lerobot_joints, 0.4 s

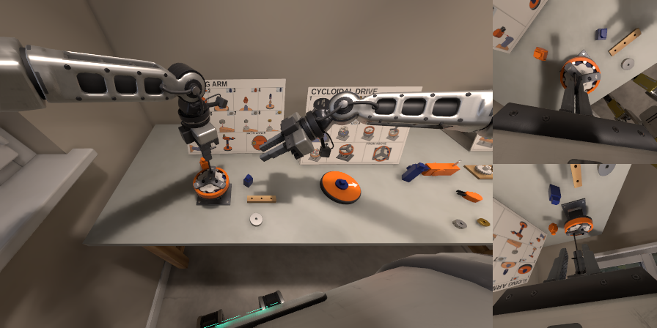R joints 94 69 -109 115 -57 35 128, 421 -150 207, 20 74 -64, -97 26 0, 28. L joints 103 10 -113 81 -73 71 -3, 474 10 182, 1 -2 -100, -93 -37 0, 5. Torso joints 459. Base. Head -14 49. Camera 116 -19 530, 64 -16 -75, -25 -97 0
{"right_j1.pos": 93.6, "right_j2.pos": 69.1, "right_j3.pos": -108.7, "right_j4.pos": 115.3, "right_j5.pos": -56.8, "right_j6.pos": 35.3, "right_j7.pos": 127.7, "right_grip.pos": 25, "left_j1.pos": 102.9, "left_j2.pos": 10.3, "left_j3.pos": -112.7, "left_j4.pos": 80.8, "left_j5.pos": -73.4, "left_j6.pos": 71.4, "left_j7.pos": -2.9, "left_grip.pos": 4, "t1.pos": 459.4, "forward.pos": 0.0, "left.pos": 0.0, "turn_left.pos": 0.0, "pan.pos": -14.3, "tilt.pos": 48.7}

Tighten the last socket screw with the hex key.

{"right_j1.pos": 93.6, "right_j2.pos": 69.1, "right_j3.pos": -108.7, "right_j4.pos": 115.3, "right_j5.pos": -56.8, "right_j6.pos": 35.3, "right_j7.pos": 127.6, "right_grip.pos": 25, "left_j1.pos": 106.5, "left_j2.pos": 8.4, "left_j3.pos": -117.9, "left_j4.pos": 81.1, "left_j5.pos": -69.5, "left_j6.pos": 67.8, "left_j7.pos": 47.1, "left_grip.pos": 0, "t1.pos": 459.8, "forward.pos": 0.0, "left.pos": 0.0, "turn_left.pos": 0.0, "pan.pos": -14.2, "tilt.pos": 48.7}
